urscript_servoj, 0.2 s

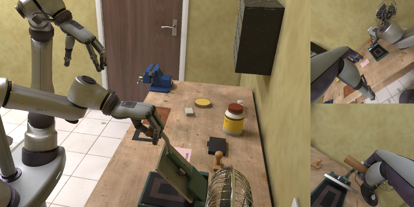R joints -29 18 111 -105 38 105, 595 -75 1147, 48 -1 -88, 88 -3 48, 0, tips 17 50 133, 23 58 137, 6 54 135, -12 55 134. L joints -66 1 86 -40 91 54, 308 90 1292, 0 0 -100, -100 8 0, 106, tips 17 12 136, 28 -115 137, 5 -116 138, -18 -116 134. Camera 727 -776 1635, -17 87 -47, 98 19 1
servoj([-0.5093, 0.3118, 1.9444, -1.8302, 0.6588, 1.8267]) # right
rq_move(255) # right
set_thumb([0.017, 0.050, 0.133]) # right
set_index([0.023, 0.058, 0.137]) # right
set_middle([0.006, 0.054, 0.135]) # right
set_ring([-0.012, 0.055, 0.134]) # right
servoj([-1.1577, 0.0154, 1.4955, -0.6963, 1.5878, 0.9375]) # left
rq_move(0) # left
set_thumb([0.017, 0.012, 0.136]) # left
set_index([0.028, -0.115, 0.137]) # left
set_middle([0.005, -0.116, 0.138]) # left
set_ring([-0.018, -0.116, 0.134]) # left

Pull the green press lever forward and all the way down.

servoj([-0.5707, 0.2539, 2.0428, -1.6634, 0.6928, 1.7414]) # right
set_thumb([0.022, 0.079, 0.117]) # right
set_index([0.021, 0.036, 0.127]) # right
set_middle([0.005, 0.049, 0.132]) # right
set_ring([-0.012, 0.056, 0.134]) # right
servoj([-1.1615, 0.0137, 1.4981, -0.6988, 1.5890, 0.9405]) # left
